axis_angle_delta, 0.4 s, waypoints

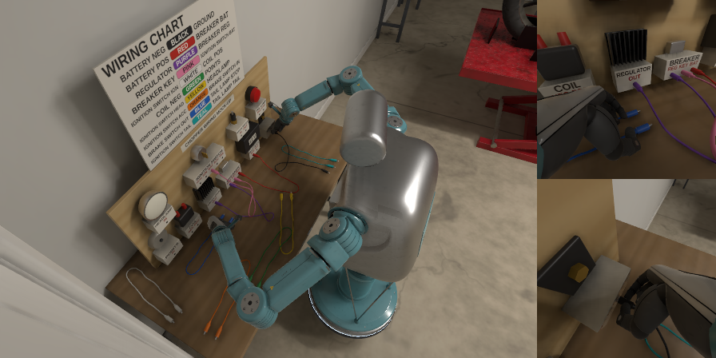R 620 -303 851, 43 47 -77, 4 -87 -50, 0, tips 16 36 106, 18 57 108, 7 45 63. L 551 227 830, 0 -58 -82, -100 0 0, 11, tips 18 -29 106, 18 -65 107, 6 -44 74. Base. Camera 15 678 1927, 35 -52 -78, -87 -49 -6

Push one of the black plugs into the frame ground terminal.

right position: -0.3 0.1 0.0; rotation: 0.36 -0.82 0.44 0.2; gripper: 0.0; thumb: 0.2 1.0 -0.5; index: 0.2 -1.0 -0.6; middle: 0.0 0.1 -0.1
left position: 0.1 0.0 -0.1; rotation: 0.16 0.99 -0.01 0.1; gripper: 1.0; thumb: 0.0 0.0 0.0; index: 0.0 0.0 0.0; middle: 0.0 0.0 0.0
base: 0.0 0.0 0.0
